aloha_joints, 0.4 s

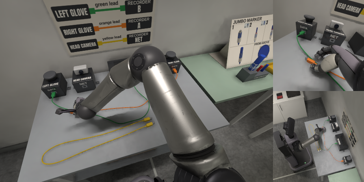R joints 115 6 40 101 37 39 -13, 553 90 30, 20 54 -82, 94 -35 0, 24, tips 12 21 104, 20 57 105, 5 57 105, -8 34 55. Torso joints 679. Base. Head -26 50. Camera 121 -35 568, 58 -29 -76, -44 -90 0
[2.012, 0.109, 0.701, 1.759, 0.648, 0.686, -0.227, 0.29, 0.012, 0.021, 0.104, 0.020, 0.057, 0.105, 0.005, 0.057, 0.105, -0.008, 0.034, 0.055, 0.679, 0.000, 0.000, 0.000, -0.459, 0.867]

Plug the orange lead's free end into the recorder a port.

[1.965, 0.086, 0.699, 1.718, 0.624, 0.691, -0.214, 0.30, 0.012, 0.021, 0.105, 0.020, 0.057, 0.106, 0.005, 0.057, 0.105, -0.008, 0.034, 0.055, 0.679, 0.000, 0.000, 0.000, -0.458, 0.867]
